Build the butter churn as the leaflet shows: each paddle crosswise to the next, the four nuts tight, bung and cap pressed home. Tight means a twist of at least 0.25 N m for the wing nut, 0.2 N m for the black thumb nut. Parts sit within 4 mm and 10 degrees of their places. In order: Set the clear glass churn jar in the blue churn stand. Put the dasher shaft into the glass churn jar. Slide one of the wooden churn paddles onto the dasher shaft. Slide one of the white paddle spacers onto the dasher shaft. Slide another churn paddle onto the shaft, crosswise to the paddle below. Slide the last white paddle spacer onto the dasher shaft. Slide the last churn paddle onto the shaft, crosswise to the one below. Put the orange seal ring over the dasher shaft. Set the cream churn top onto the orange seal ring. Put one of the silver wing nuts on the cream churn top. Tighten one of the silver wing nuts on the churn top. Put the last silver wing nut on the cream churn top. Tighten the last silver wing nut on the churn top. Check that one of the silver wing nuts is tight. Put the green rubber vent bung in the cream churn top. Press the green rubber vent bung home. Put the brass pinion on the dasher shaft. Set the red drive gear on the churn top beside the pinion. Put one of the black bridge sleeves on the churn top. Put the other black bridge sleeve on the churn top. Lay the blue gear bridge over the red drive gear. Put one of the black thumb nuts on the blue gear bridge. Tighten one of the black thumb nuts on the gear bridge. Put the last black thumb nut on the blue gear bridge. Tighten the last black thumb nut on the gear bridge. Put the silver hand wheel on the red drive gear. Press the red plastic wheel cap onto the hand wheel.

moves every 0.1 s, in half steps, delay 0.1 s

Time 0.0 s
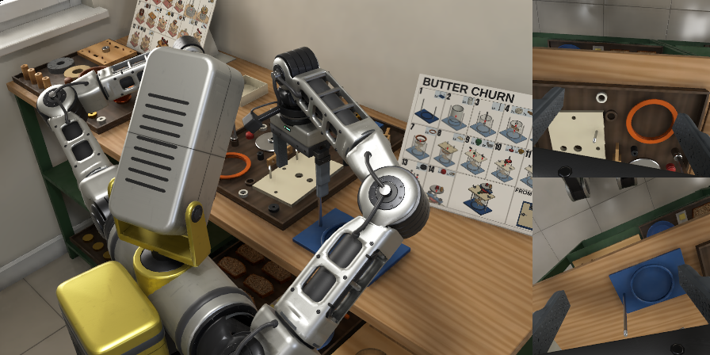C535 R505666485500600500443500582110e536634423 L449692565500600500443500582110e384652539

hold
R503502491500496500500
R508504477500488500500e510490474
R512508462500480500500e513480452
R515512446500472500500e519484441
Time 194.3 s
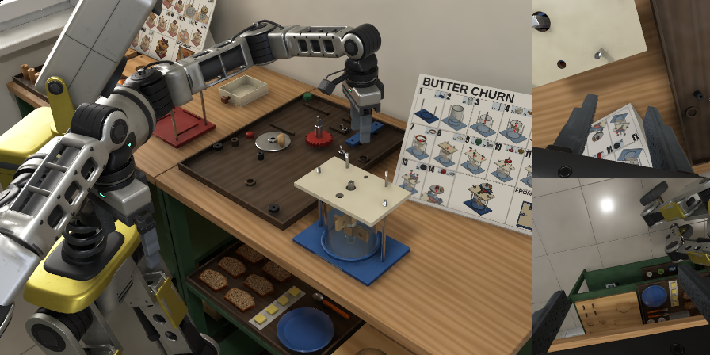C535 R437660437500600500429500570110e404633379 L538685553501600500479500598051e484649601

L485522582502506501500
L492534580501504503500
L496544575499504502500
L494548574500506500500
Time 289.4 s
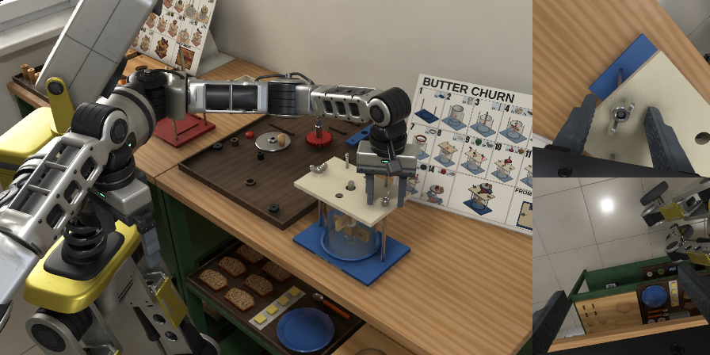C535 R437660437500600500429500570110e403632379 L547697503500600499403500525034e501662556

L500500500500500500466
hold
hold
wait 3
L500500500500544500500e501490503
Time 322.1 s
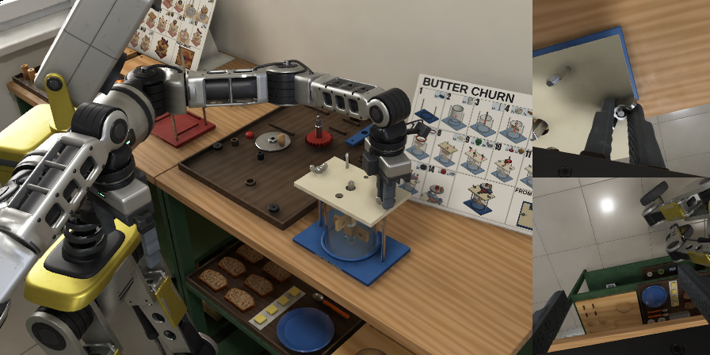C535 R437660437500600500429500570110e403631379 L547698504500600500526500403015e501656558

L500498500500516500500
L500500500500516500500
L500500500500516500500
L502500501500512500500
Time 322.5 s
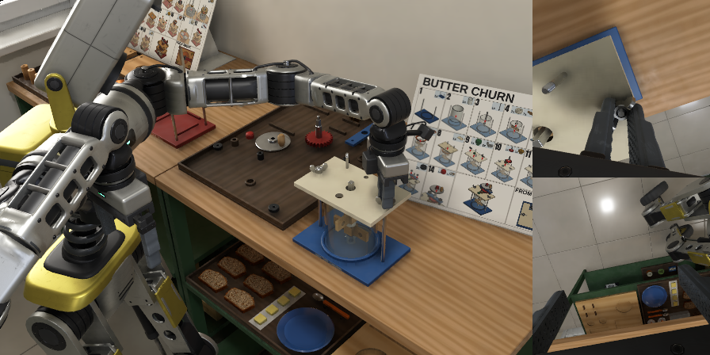C535 R437660437500600500429500570110e403631379 L547698504500600500515500401015e501656558

L502500501500510500500
L502500501500508500500
L502500501500506500500
L502500501500506500500
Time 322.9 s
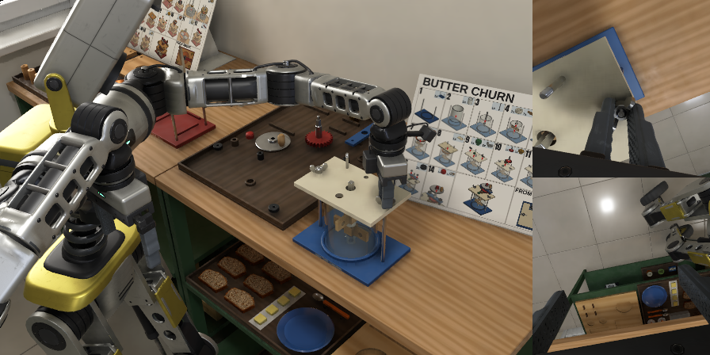C535 R437660437500600500429500570110e403631379 L547698504500600500510500400015e501656558

L502500501500506500500
L502500501500508500500
L502500501501508498500
L502500501501506498500
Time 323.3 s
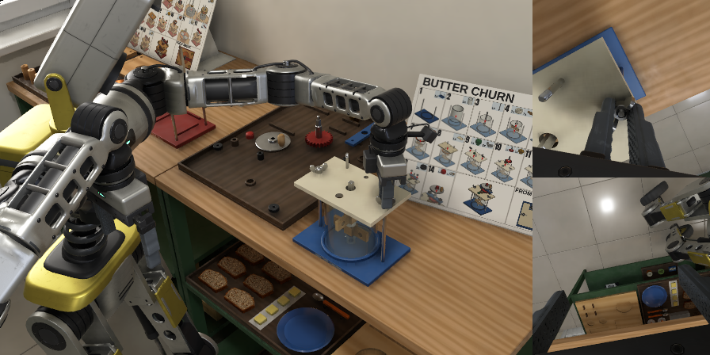C535 R437660437500600500429500570110e403631379 L547698504500600500506500400015e501656558

L500500500500506500500
L500500500500508500500
L500500500500508500500
L500500500500506500500
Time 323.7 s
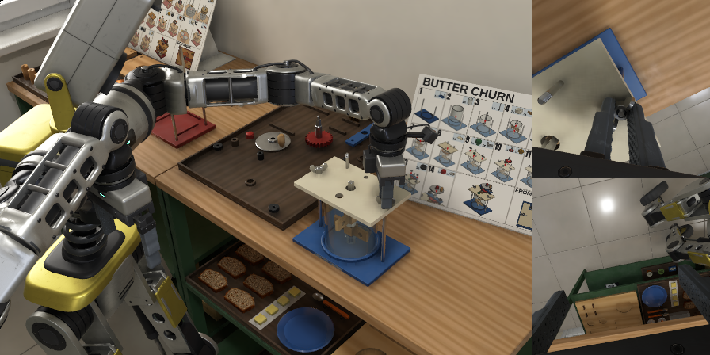C535 R437660437500600500429500570110e403631379 L547698504500600500502500400015e501655558

L500500500500508500500
L500500500500508500500
L500500500500508500500
L500500500500500500500
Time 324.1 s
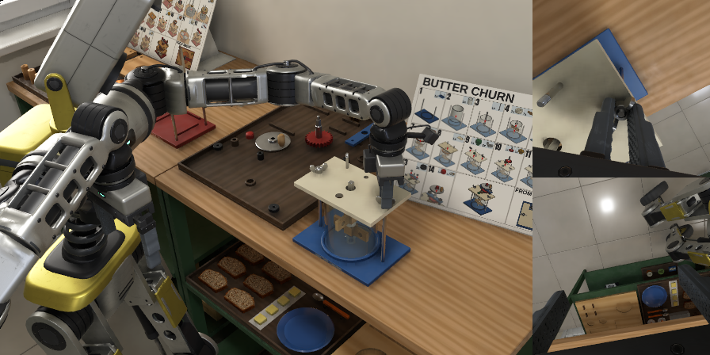C535 R437660437500600500429500570110e403631379 L547698504500600500498500400015e501655558

hold
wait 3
L500500500500504500500
L500502500500510500500
L500502500500514500500
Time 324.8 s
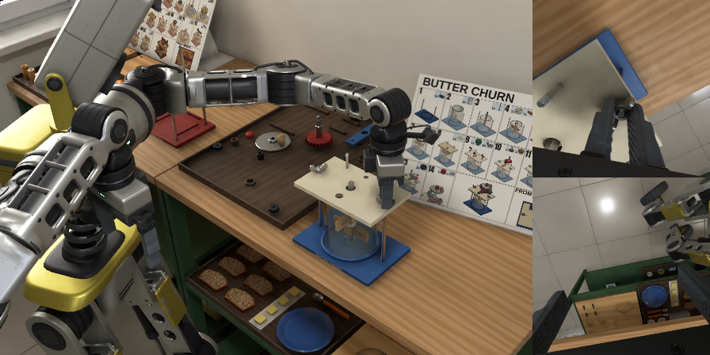C535 R437660437500600500429500570110e403631379 L547698504500600500498500400015e501656558

L500502500500516500500
L500502500500512500500
L500502500500508500500
L500502500500508500500
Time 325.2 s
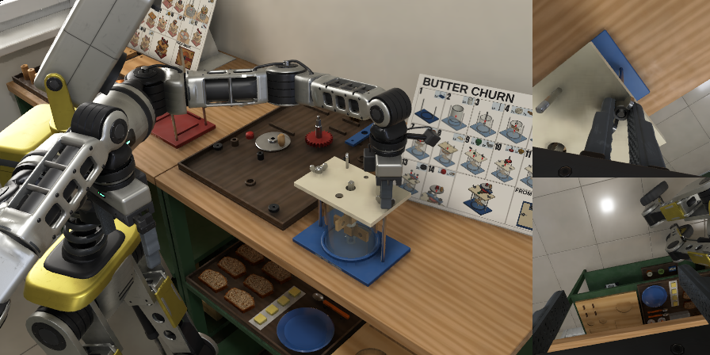C535 R437660437500600500429500570110e403631379 L547698504500600500490500400015e501656558

L500502500500508500500
L500502500500508500500
hold
L500502500500504500500
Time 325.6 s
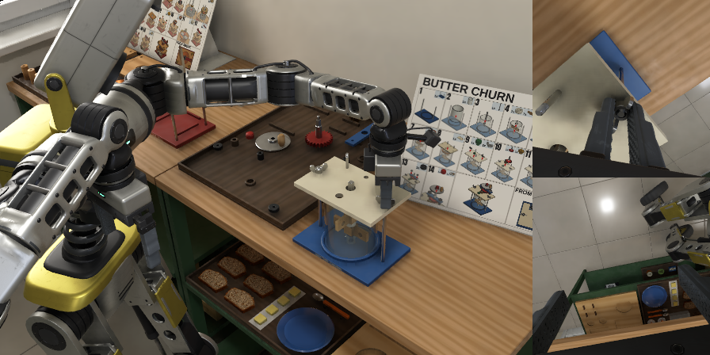C535 R437660437500600500429500570110e403631379 L547698504500600500486500401015e501656558

hold
hold
L500502500500504500517
hold
hold
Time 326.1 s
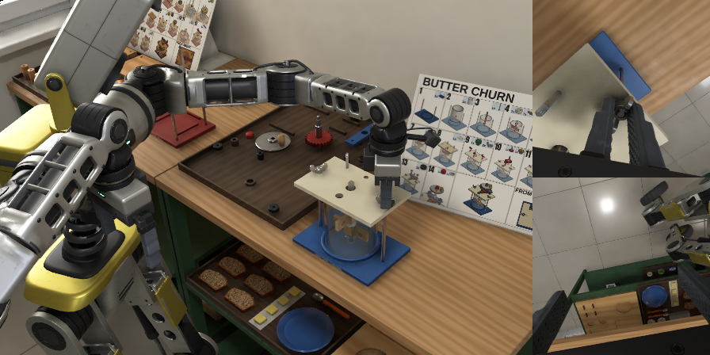C535 R437660437500600500429500570110e403631379 L547698504500600500485500401032e501656558

L500500500500500500500
hold
hold
Re503508503 L500480500
L499460502500498500500
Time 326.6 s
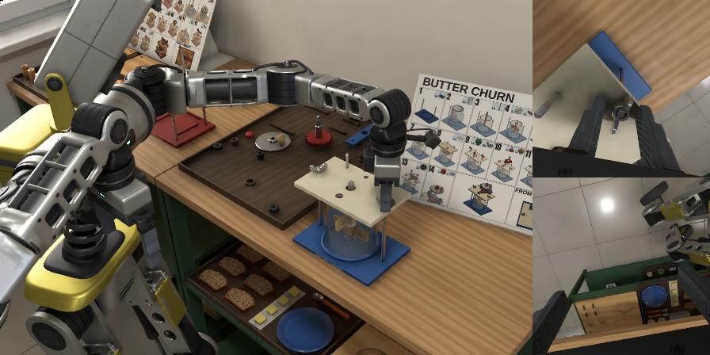C535 R437660437500600500429500570110e403632379 L547696504500600500485500401032e501655558

L496454505500492500500
L493456508500484500500
L490472509500474500500
L488486510500468500500
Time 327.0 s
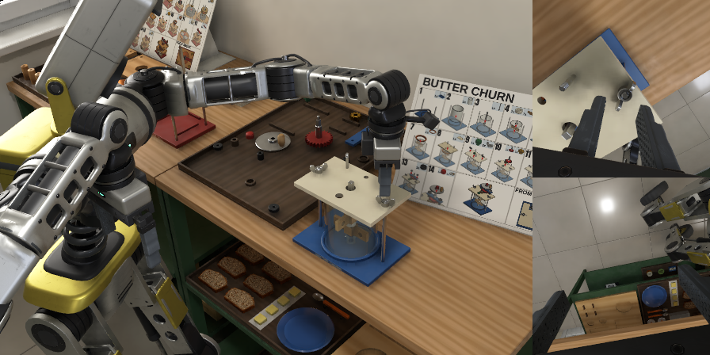C535 R437660437500600500429500570110e403632379 L545687505500600500497500400032e501652559

L488494510500464500500e496490522
L487496512500464500500
L487498512499464502500
L487498512499464502500
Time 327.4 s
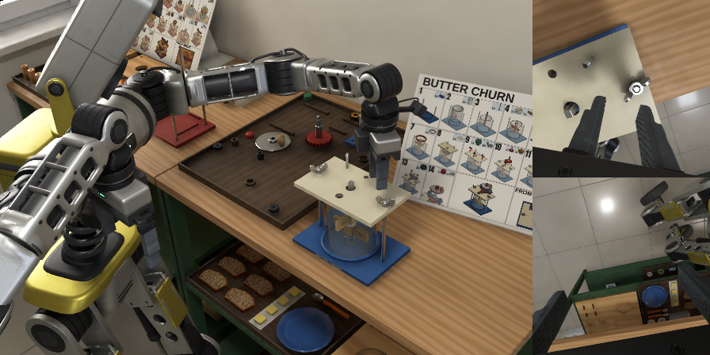C535 R437660437500600500429500570110e403632380 L543686508500600500524500403032e500651563

L486498514500462500500e496496522
L486498514500462500500e496486524
L489496513500464500500
L487496512500464500500e495490519
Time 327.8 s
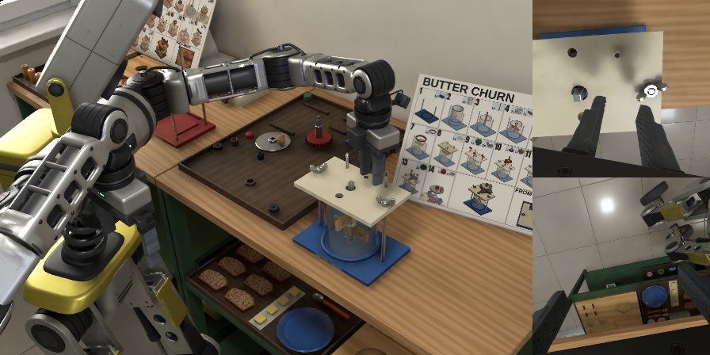C535 R437660437500600500429500570110e403632380 L540686511501600500551500414032e500650568

L487498512500464500500
L487498512500464500500
L484498513499464502500
L484498513499464502500
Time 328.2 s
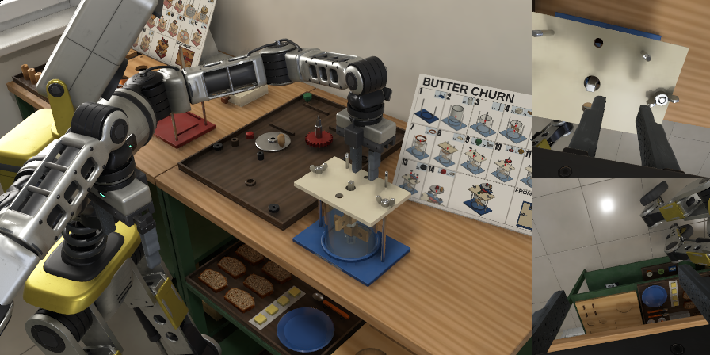C535 R437660437500600500429500570110e403632380 L537685514500600500573499432032e499649572

L486500514500464500500
L486500514502464501500
L486500514502462501500
L487500512500462500500
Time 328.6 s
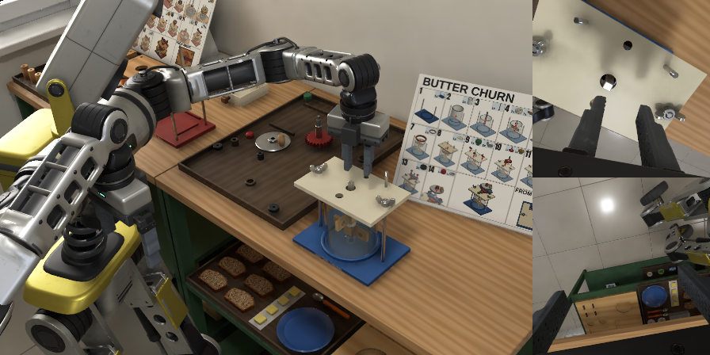C535 R437660437500600500429500570110e403632380 L534685517500600501589500455032e497650576

L487500512500464500500
L486502514500464500500e492496521
L486502516500464500500
L486498516500464500500
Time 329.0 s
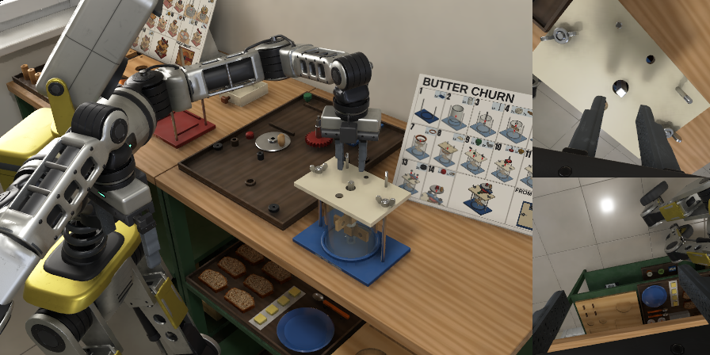C535 R437660437500600500429500570110e403632379 L530685520501600500598499482032e496650580

L484498513499464502500
L486500514499464502500
L489500513500464500500
L489500513500464500500
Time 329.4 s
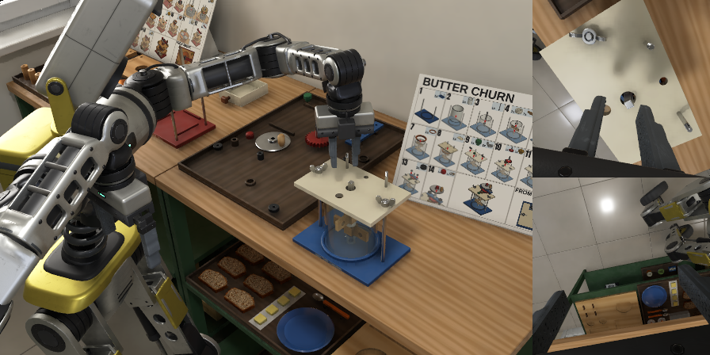C535 R437660437500600500429500570110e403632379 L527685523500600500599500510032e494650584

L486500514500464500500
L486500514500464500500
L486500514500462500500
L485502512500462500500
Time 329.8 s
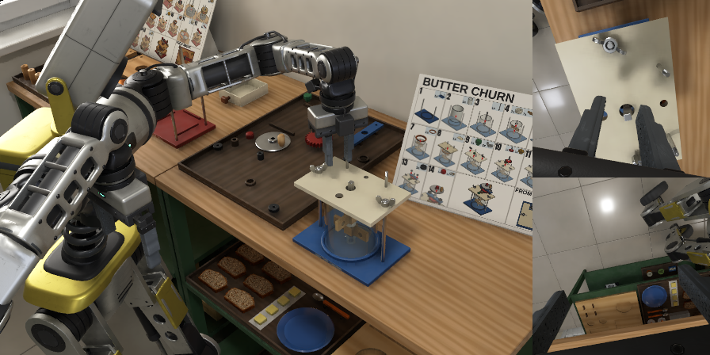C535 R437660437500600500429500570110e403632379 L524685526500600500592500538032e493651588

L489502513500464500500
L491502512499464502500
L490504511499464502500e489494517
L489506513500464500500
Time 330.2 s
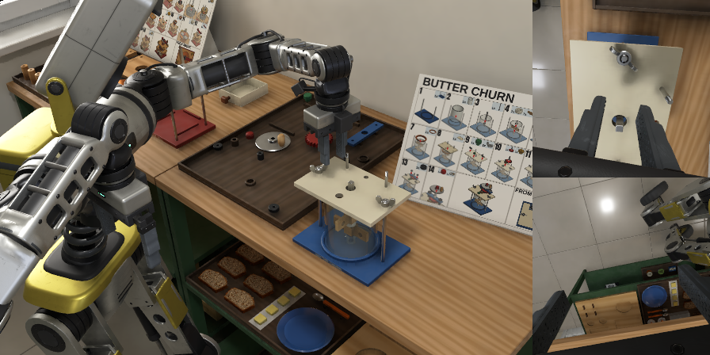C535 R437660437500600500429500570110e403632379 L522686529500600500578500563032e491651591

L489504513500464500500
L489504513500464500500
L489504513500464500500
L489502513500464500500
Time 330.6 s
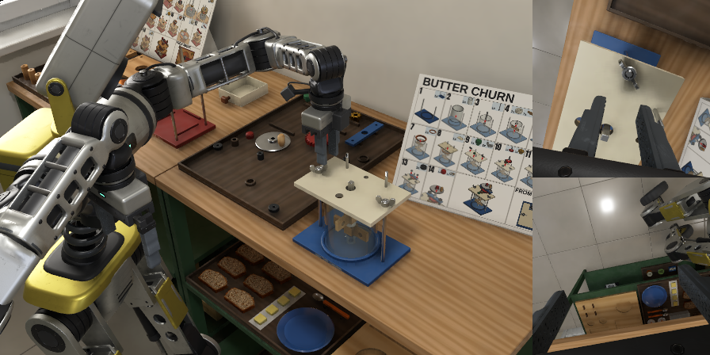C535 R437660437500600500429500570110e403632380 L519687532500600500557500582032e489651594

L489504513500464500500
L488504515500464500500
L489504513500462500500
L488506510499464502500
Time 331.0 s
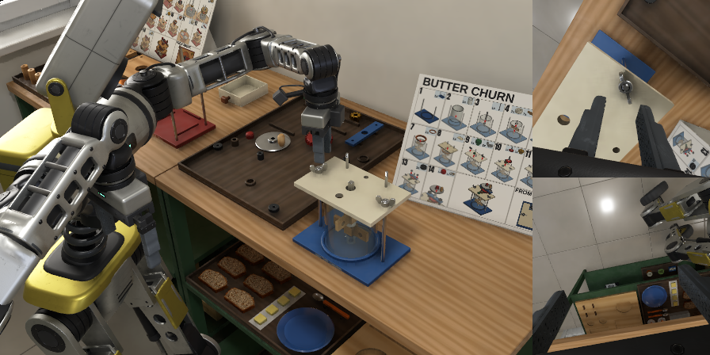C535 R437660437500600500429500570110e403632380 L517688535501600500532500595032e486652598

L490512509499474502500
L494516506500484500500
L499520502
L502524501
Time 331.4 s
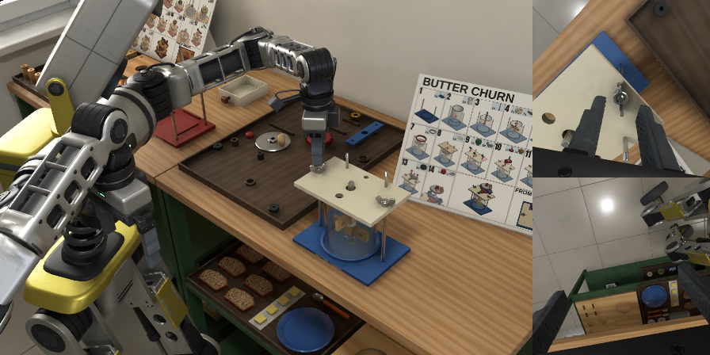C535 R437660437500600500429500570110e403632380 L516691536500600500518500598032e485653599

L500526500
L499524497
L501520498
L501514498
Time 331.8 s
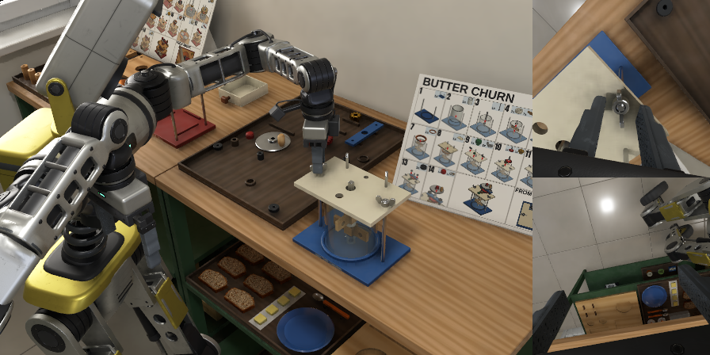C535 R437660437500600500429500570110e403632380 L516696536500600500518500598032e485655600

hold
L500502500
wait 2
L497502501500500500488
L497504501500500500468
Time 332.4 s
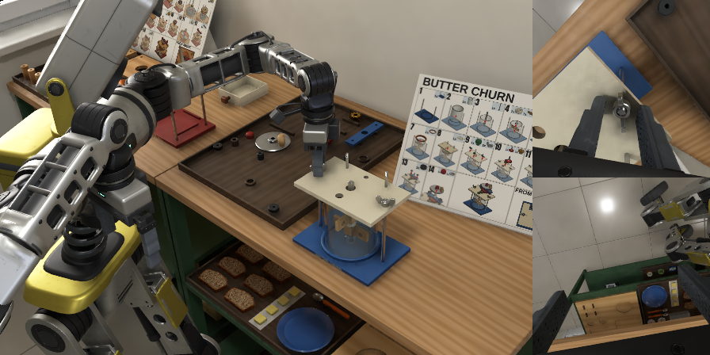C535 R437660437500600500429500570110e403632380 L516697536500600500518500598030e485655600

hold
L500504500
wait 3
L499504502500506500500
L499504502500512500500
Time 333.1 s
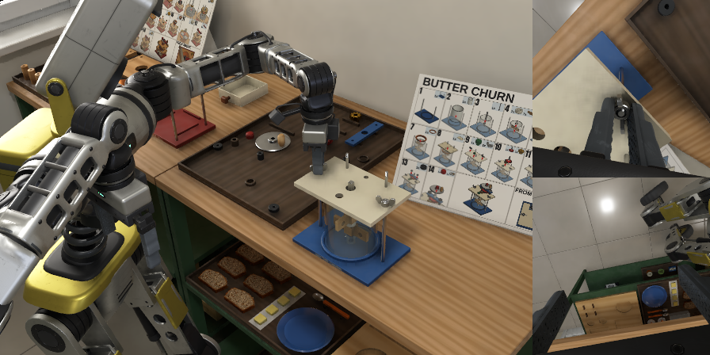C535 R437660437500600500429500570110e403632380 L515697536500600500519500598015e484655600

L499504502502514501500
L499504502502516501500
L499504502500518500500
L499504502499516502500
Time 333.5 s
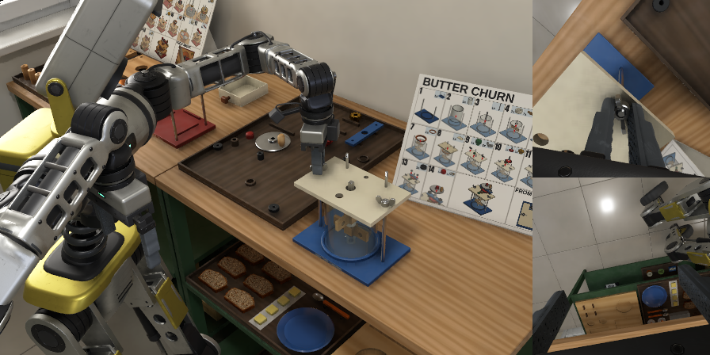C535 R437660437500600500429500570110e403632380 L515697536501600500529500596015e484655600

L499502502501512503500
L499502502502510501500
L499502502500508500500
L499502502500508500500
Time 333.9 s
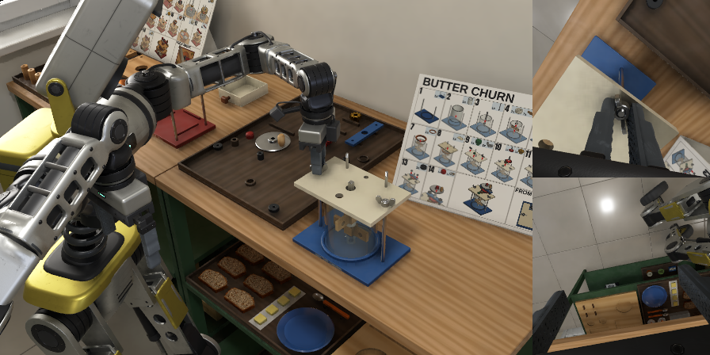C535 R437660437500600500429500570110e403632380 L515697536500600500536500593015e485655600

hold
L499502502500506500500
L499502502500508500500
L499502502502508501500
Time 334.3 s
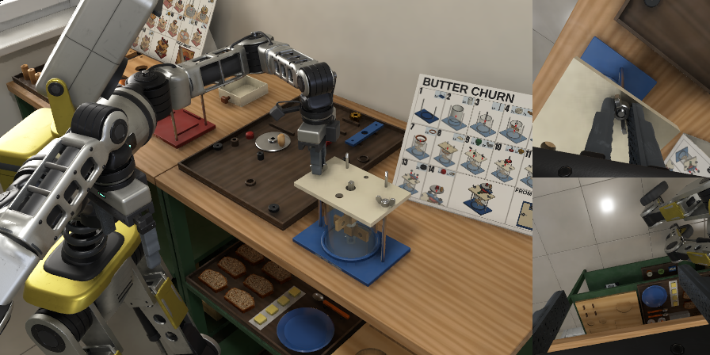C535 R437660437500600500429500570110e403632380 L515697536500600500540500592015e484655600

L499502502502506501500
L499502502500506500500
L499502502500508500500
L499502502500508500500
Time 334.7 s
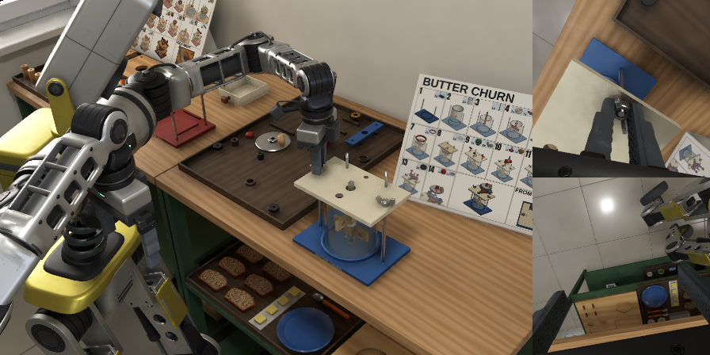C535 R437660437500600500429500570110e403632380 L515697536500600500543500590015e484655600

L499502502502508501500e499492502
hold
L499502502500506500500
L499502502500508500500
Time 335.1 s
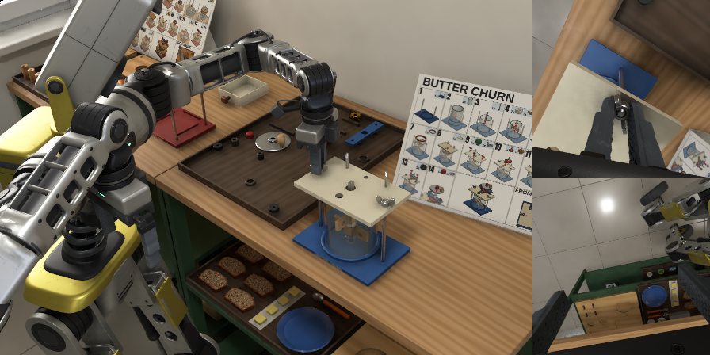C535 R437660437500600500429500570110e403632379 L515697536500600500547500588015e484654600

L499502502500508500500
L499502502502508501500
hold
L499502502500506500500
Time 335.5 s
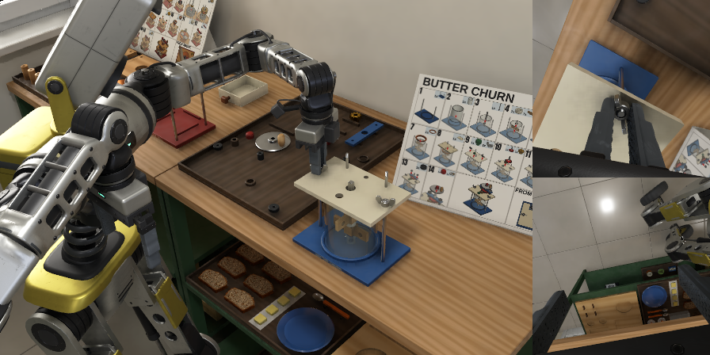C535 R437660437500600500429500570110e403632379 L515697536500600500550500586015e484654600

L499502502500508500500
L499502502500508500500
L499502502502508501500
L499502502502508501500
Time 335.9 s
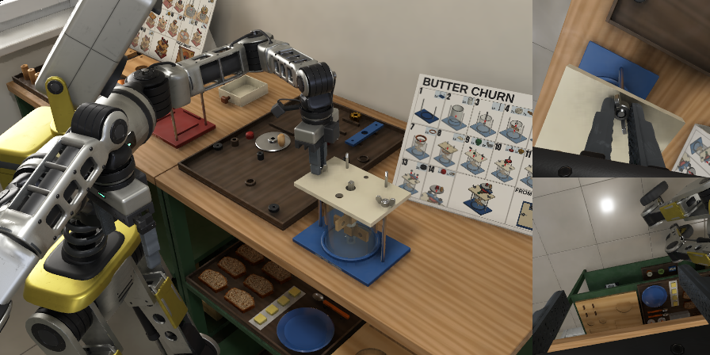C535 R437660437500600500429500570110e403632379 L515697536501600500554500584015e484654600

L499502502500508500500
L499502502500508500500
hold
L499502502502506501500
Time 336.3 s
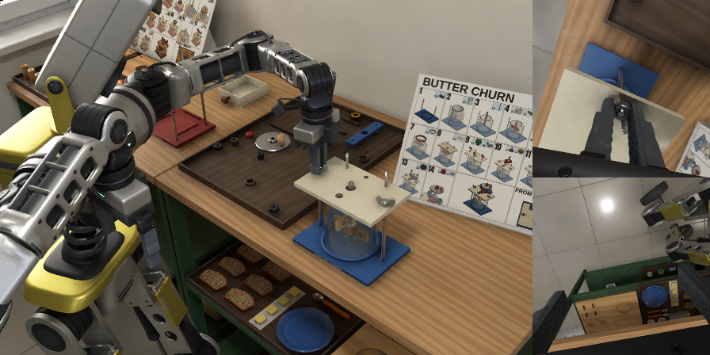C535 R437660437500600500429500570110e403632379 L515697536501600500557500582015e484655600

L499502502502508501500
L499502502500508500500
L499502502500508500500
L499502502500508500500
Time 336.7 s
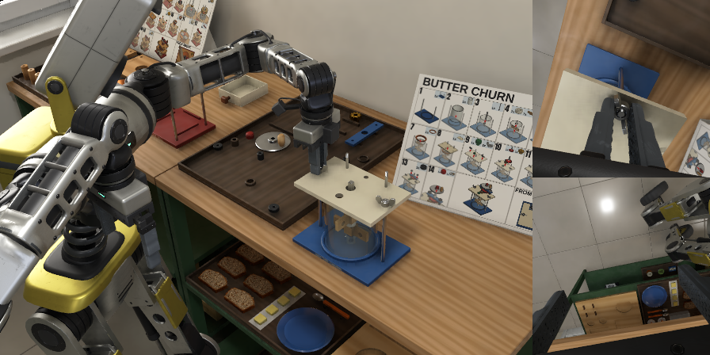C535 R437660437500600500429500570110e403632379 L515697536501600500560500580015e484655600

L499502502502508501500
L499502502502508501500
L499502502500508500500
L500500500500500500500
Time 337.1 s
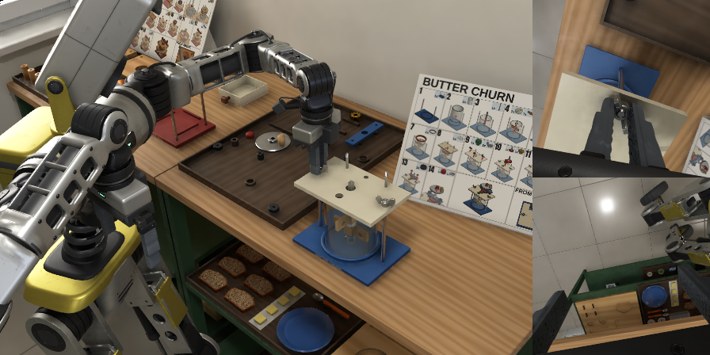C535 R437660437500600500429500570110e403632379 L515697536501600500563500578015e484655600

hold
hold
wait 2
L500500500500500500515
hold
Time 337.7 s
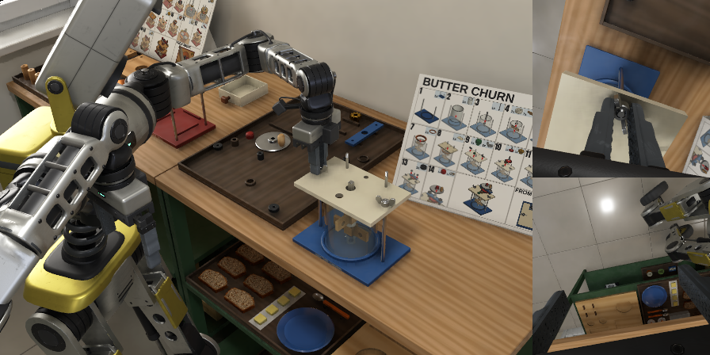C535 R437660437500600500429500570110e403632379 L515697536501600500563500578015e484655600

hold
hold
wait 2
L500482500
L501462503
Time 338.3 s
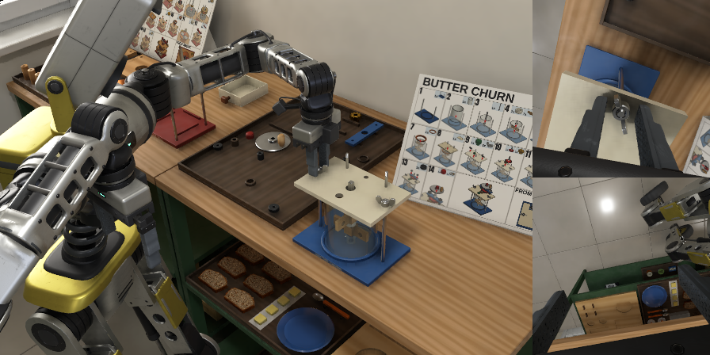C535 R437660437500600500429500570110e403632379 L515697536500600500563500578030e485654600

L498456516500496500500
L496460535499490497505
L496474558499482496500
L495490577499474496500
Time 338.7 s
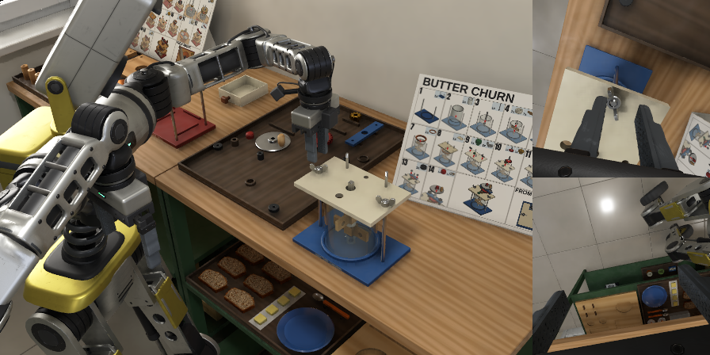C535 R437660437500600500429500570110e403632379 L515688541502600499558499581035e480652605

L495502585498472495500
L496508586498472495500
L496508586499472496500e434510546
L496508588500472494504
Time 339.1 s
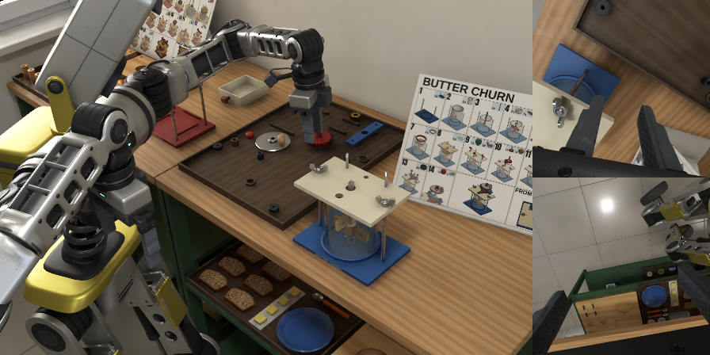C535 R437660437500600500429500570110e403632379 L514689560506600499539499592035e466653617

L496506588500472494500
L493504589498472495500
L493506589498472495500
L495510590500472494500e435504521
